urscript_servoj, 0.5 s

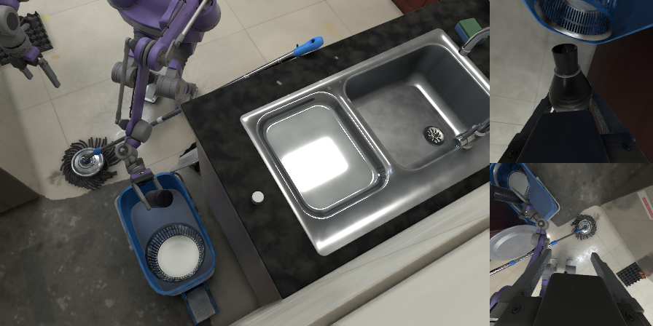R joints -11 24 62 -3 76 11, 550 -82 808, 0 0 -100, 0 -100 0, 80. L joints -7 77 131 -94 58 -56, 707 282 405, 62 78 -9, -75 56 -36, 64. Torso joints 8. Camera 1026 652 1751, -40 -7 -92, -30 95 6
servoj([-0.1837, 0.4133, 1.0821, -0.0456, 1.3297, 0.1894]) # right
rq_move(0) # right
servoj([-0.1182, 1.3525, 2.2925, -1.6426, 1.0110, -0.9754]) # left
rq_move(51) # left
set_torso([0.008])

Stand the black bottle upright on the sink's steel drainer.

servoj([-0.0907, 1.2535, 2.3674, -1.5545, 0.9706, -0.5921]) # left
rq_move(81) # left
